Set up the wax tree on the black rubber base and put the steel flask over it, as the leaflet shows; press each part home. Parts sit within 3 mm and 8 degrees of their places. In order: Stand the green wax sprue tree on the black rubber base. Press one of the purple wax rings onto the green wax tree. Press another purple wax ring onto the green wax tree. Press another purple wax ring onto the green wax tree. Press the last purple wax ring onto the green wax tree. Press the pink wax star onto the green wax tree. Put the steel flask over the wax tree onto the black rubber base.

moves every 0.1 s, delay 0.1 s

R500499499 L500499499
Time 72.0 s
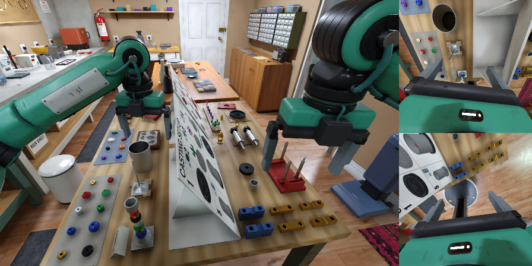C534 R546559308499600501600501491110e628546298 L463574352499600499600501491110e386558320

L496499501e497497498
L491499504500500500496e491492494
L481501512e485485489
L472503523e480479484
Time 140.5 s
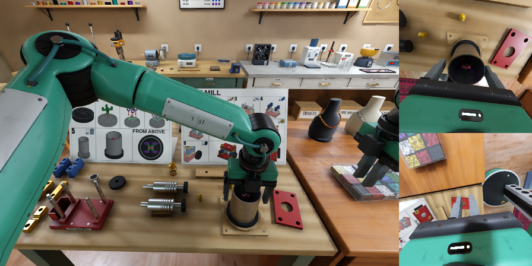C534 R598582322500600500498500400017e657549254 L531607324500600500600500491094e443519326

L499465499e496485493
L499453499e494481490
L498452499e494482490
L499457498e496485491
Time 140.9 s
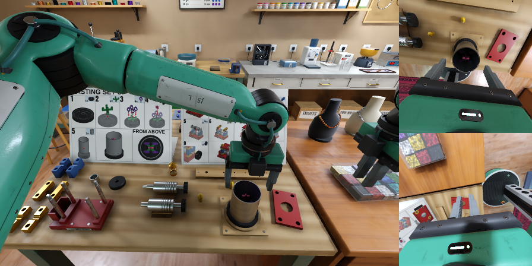C534 R598583322500600500498500400017e657549254 L531591325500600500600500491094e441513323

L499470499
L499482499
L499491499
hold
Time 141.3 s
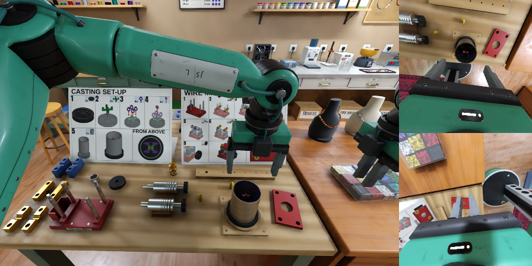C534 R598583322500600500498500400017e657549254 L531580324500600500600500491094e439508319

hold
hold
hold
hold
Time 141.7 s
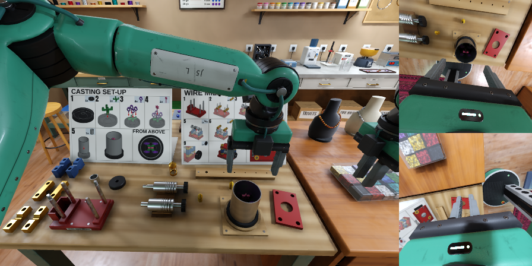C534 R598582322500600500498500400017e657549254 L531580324500600500600500491094e439508319

hold
hold
hold
hold
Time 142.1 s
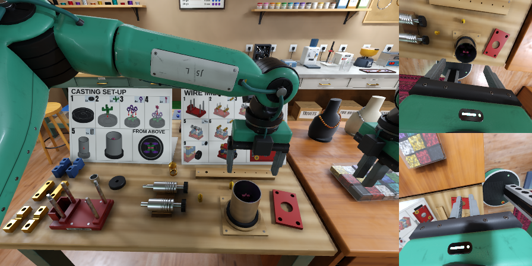C534 R598582322500600500498500400017e657549254 L531580324500600500600500491094e439508319

done
